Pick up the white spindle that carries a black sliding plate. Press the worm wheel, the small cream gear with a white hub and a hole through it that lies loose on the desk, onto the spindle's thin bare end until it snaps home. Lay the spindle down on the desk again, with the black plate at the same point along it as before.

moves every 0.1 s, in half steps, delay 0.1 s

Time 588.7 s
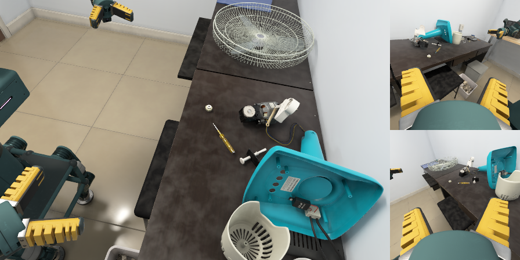C551 R451597295564525573575503434087e377511256 L438603450554520418417496444087e383519462

hold
R500506500 L500506500
R500518500e500518500 L500518500e500518500
R500536500e500536500 L500536500e500536500
R500550500e503548499 L500550500e501548503
R500548500e505546498 L500550500e503548503
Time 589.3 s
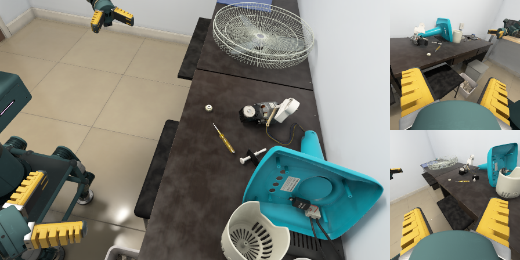C551 R451602295564525573575503434087e378515256 L438608450554520418417496444087e383523462

R500544500e503544499 L500546500e501544503
R500542500e500542500 L500542500e500542500
R500544500e500544500 L500542500e500542500
R500536500e495538502 L500534500e497536497
R500518500e492522504 L500518500e496522494
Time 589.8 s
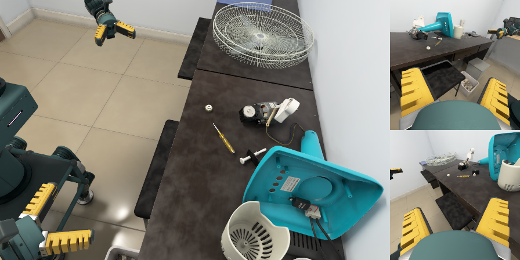C551 R451614295564525573575503434087e378527255 L438621450554520418417496444087e384535463

hold
hold
hold
hold
L519502481501492503460
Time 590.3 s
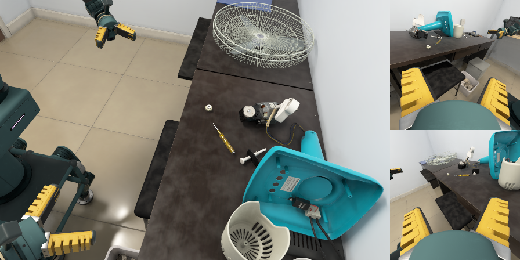C551 R451616295564525573575503434087e377530256 L438622450554520418417496444087e383537462

L540502457500484506460
L559502434499478510460
L569502424500472513500
L576502416500470513460
L576502416500470513465
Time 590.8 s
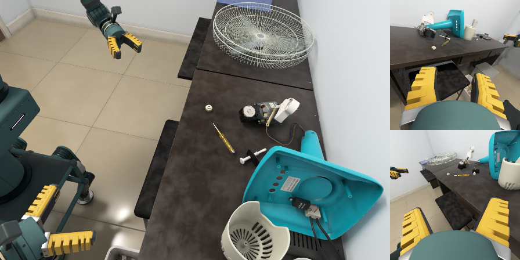C551 R451616295564525573575502434087e377530256 L451622436566524429429490430051e386534458

L578504415500468513500
L575506418502468513500
L576504416502468513500
L577504419500468513500
L578504417500468513500
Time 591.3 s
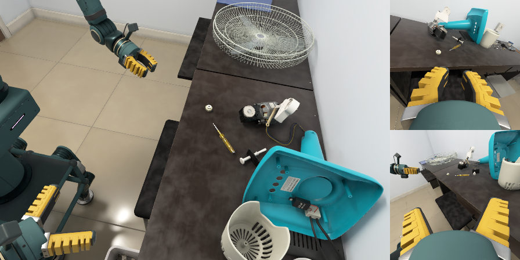C551 R451616295564525573575502433087e377530256 L471623414580532449452484414026e394532450

L578506417499470515500
L580506418500468513500
L576506423502470513500
L554508443500478511500e547494413
L531504464500486506500e533482406
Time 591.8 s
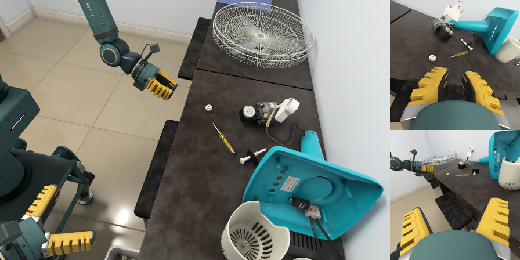C551 R451616295564525573575503433087e377530256 L490625392586542471478479405026e409533434

L522502478501488503500e526476388
R500500500 L524502481501490503500e522478376
L524502479501490504500e517486366
L524500479501490504500e511494364
L522500478501490503500e504502366
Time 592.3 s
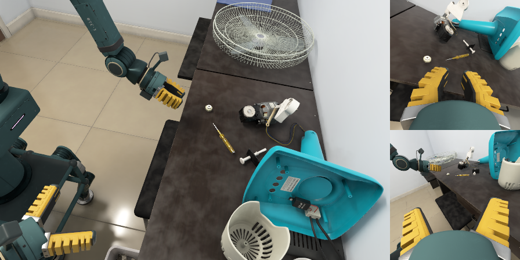C551 R451616295564525573575503433087e377530256 L496626386586546479488478403026e416529405

L531502471501488503500e501520339
L540504463501484504500e494538322
L548500453502484507500e487554324
L551502450502480507500e484562352
L565506440501474509500e486572376
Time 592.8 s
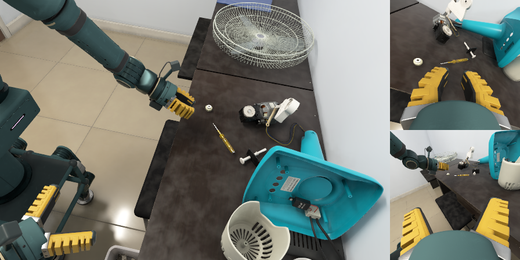C551 R451616295564525573575503434087e377530256 L506626377586550489500478402026e415535365

L576512429500470511500e494576407
L585514420500470513500e505576436
L583516425500470513500e523570472
L583518433500470513500e540564506
L581522437500470511500e558566535
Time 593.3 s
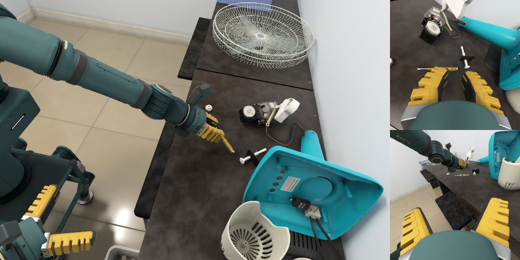C551 R451616295564525573575502433087e377530256 L526629358580559510526480406026e415553345

L577526449501478509500e564574552
L569522467501486504500e561580557
L555522483499492504500e548576551
L537518496e533558539
L520512503
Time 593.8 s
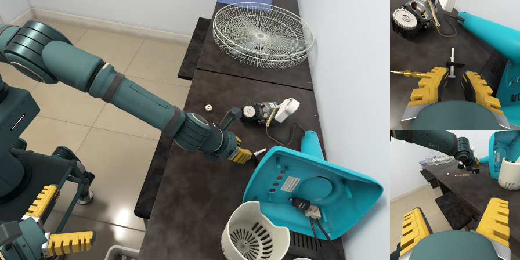C551 R451616295564525573575503433087e377530256 L542635348574564522542482411026e429571356

hold
hold
hold
L510516501504500495500
L518532504508500490500e511550504
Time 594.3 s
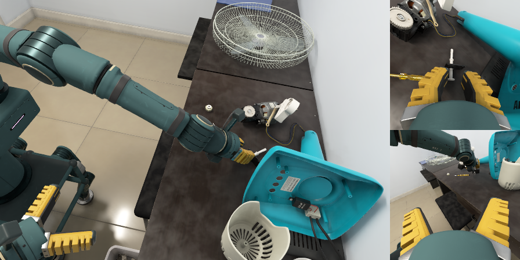C551 R451616295564525573575502434087e377530256 L544635348575563522541482411026e431575359

L520548505510500491500e509568505
L518546504507502492500
L509542499504502495500
L504532501
L502520501
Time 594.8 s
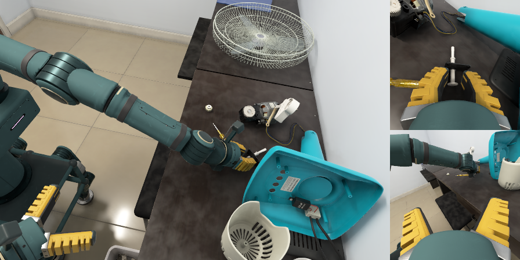C551 R451616295564525573575503434087e377530256 L548646349579557525540484410026e433591360

L499516502
L499516502
hold
hold
L499506502498500499515
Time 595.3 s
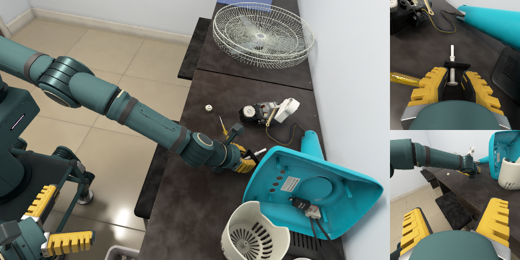C551 R451616295564525573575502434087e377530256 L548647348579556525539485409027e433594361

L499500502
hold
L499500504
hold
hold
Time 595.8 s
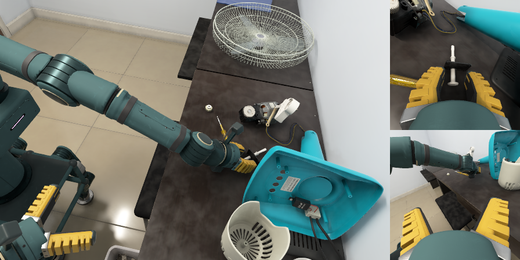C551 R451616295564525573575502434087e377530256 L548647349579556525539484409042e433592360

hold
hold
hold
L500498500
L500496500
hold
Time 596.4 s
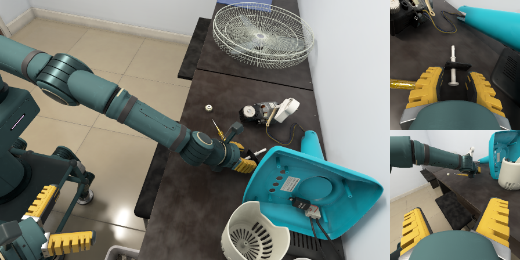C551 R451616295564525573575502434087e377530256 L548647349579556524539484409043e433591360

hold
L501498498
hold
L500500500500500500480
hold
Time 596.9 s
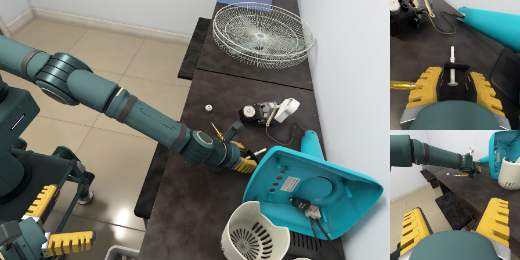C551 R451616295564525573575503434087e377530256 L548646349579556524539484409043e433591360

hold
hold
hold
hold
hold
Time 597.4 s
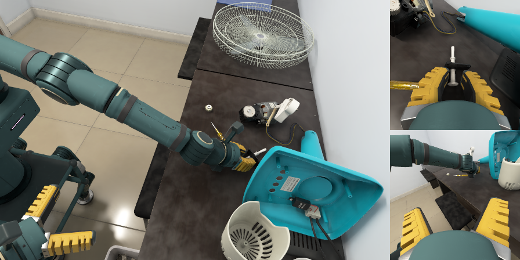C551 R451616295564525573575503434087e377530256 L548646349579556524539484409025e433591360

L500502500500498500500
L500504500
L498508499
L498508499500498500500
L497508497
L499508497
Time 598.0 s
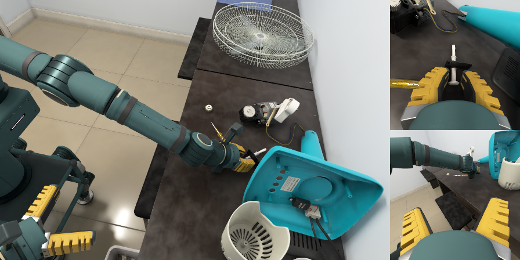C551 R451616295564525573575502434087e377530256 L548648349579556525540484410025e433592360

hold
hold
L498506499504500499500
L499504497509500499500
L499502497511500500500
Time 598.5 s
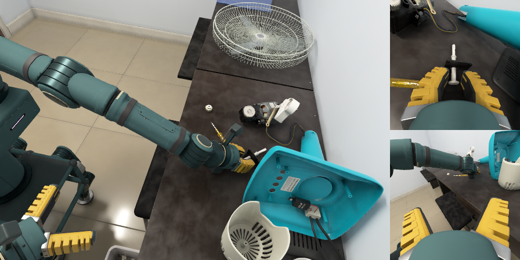C551 R451616295564525573575502434087e377530256 L548648348579555526540485410025e433593360

L499502497509500499500
L500502500507500498500
L500500500503500499500
hold
hold
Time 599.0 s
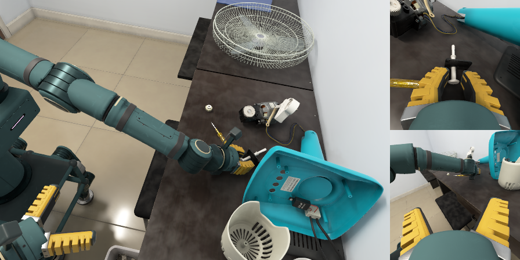C551 R451616295564525573575503434087e377530256 L548648348580552530540491409025e433596359

L500500500500500500486
hold
hold
hold
hold
hold
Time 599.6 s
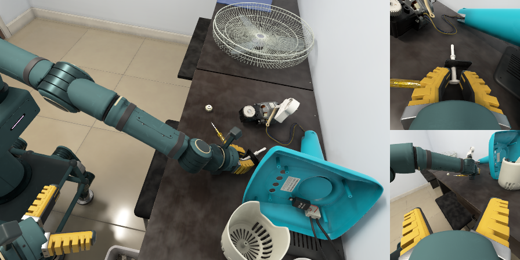C551 R451616295564525573575502434087e377530256 L548648348580552530540491409019e433596359

hold
L500502500500500500492
hold
L500500500
hold
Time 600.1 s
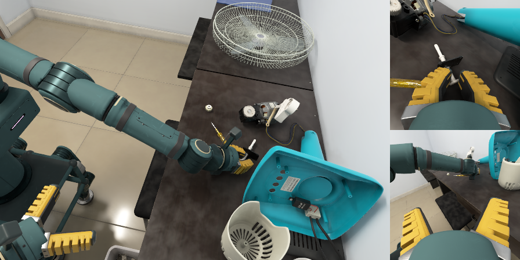C551 R451616295564525573575503434087e377530256 L548648348580552530540491409014e433596359

hold
L499496497500500500507
L493492495
L484488490500506500500
L477488488500512500500
